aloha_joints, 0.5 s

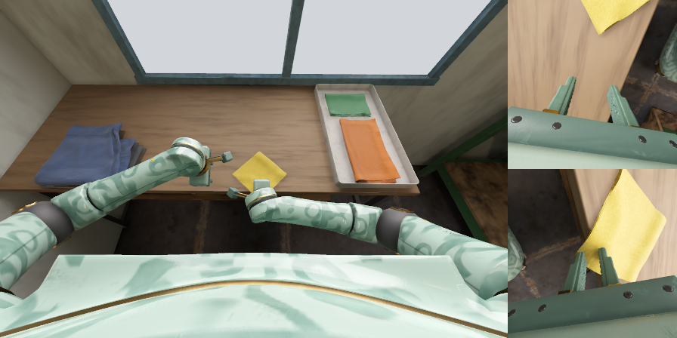R joints 34 17 -82 101 32 -101 24, 370 -20 793, 51 1 -86, 86 -1 51, 20. L joints 36 35 -61 112 58 -101 3, 425 152 850, 34 -2 -94, -94 0 -34, 50. Torso joints 388. Base. Head 0 60. Camera 116 0 1408, 50 0 -87, 0 -100 0
[0.621, 0.618, -1.071, 1.947, 1.012, -1.764, 0.055, 0.45, 0.586, 0.292, -1.424, 1.769, 0.561, -1.762, 0.414, 0.18, 0.388, 0.000, 0.000, 0.000, 0.001, 1.048]

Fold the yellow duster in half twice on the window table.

[0.621, 0.618, -1.071, 1.946, 1.012, -1.764, 0.054, 0.45, 0.586, 0.294, -1.430, 1.756, 0.552, -1.740, 0.410, 0.18, 0.388, 0.000, 0.000, 0.000, 0.001, 1.047]
